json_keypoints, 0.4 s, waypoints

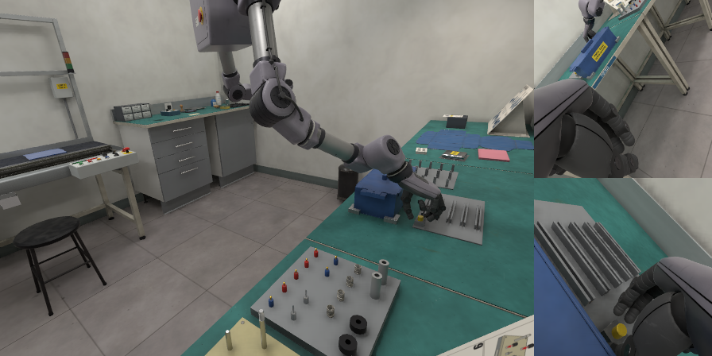R 360 -532 33, 5 -4 -100, 80 -60 7, 31, tips 15 24 124, 23 70 126, 5 70 126, -11 40 66, -27 37 59. L 407 324 133, 5 -9 -99, 10 99 -9, 8, tips 15 -35 124, 21 -58 125, 5 -58 125, -11 -40 66, -27 -38 59. Base. Camera -273 -985 427, 34 87 -36, 92 -39 -6
{"right": {"points": [353.3, -527.0, 152.5, 339.4, -516.8, 31.0, 380.0, -547.2, 34.5], "thumb": [14.8, 23.9, 124.1], "index": [22.5, 69.7, 125.6], "middle": [5.0, 69.7, 125.5], "ring": [-11.3, 39.7, 65.6], "little": [-27.0, 37.4, 59.1]}, "left": {"points": [401.9, 335.4, 252.5, 408.9, 337.9, 131.9, 406.0, 310.2, 134.4], "thumb": [15.0, -35.4, 124.2], "index": [21.5, -58.5, 125.0], "middle": [5.0, -58.3, 125.4], "ring": [-11.3, -40.1, 65.6], "little": [-27.1, -37.6, 59.2]}, "base": [0.0, 0.0, 0.000]}

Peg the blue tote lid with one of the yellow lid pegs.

{"right": {"points": [352.9, -526.9, 152.4, 344.1, -520.4, 31.4, 374.8, -543.7, 34.1], "thumb": [14.8, 28.9, 124.1], "index": [21.3, 61.2, 125.7], "middle": [5.0, 61.7, 125.6], "ring": [-11.5, 40.2, 65.0], "little": [-27.4, 37.4, 58.8]}, "left": {"points": [402.4, 335.3, 252.6, 408.9, 337.5, 132.0, 406.1, 310.7, 134.4], "thumb": [14.7, -35.9, 124.2], "index": [21.3, -58.5, 125.0], "middle": [5.0, -58.4, 125.4], "ring": [-11.4, -40.1, 65.7], "little": [-27.6, -37.5, 58.8]}, "base": [0.0, 0.1, 0.000]}
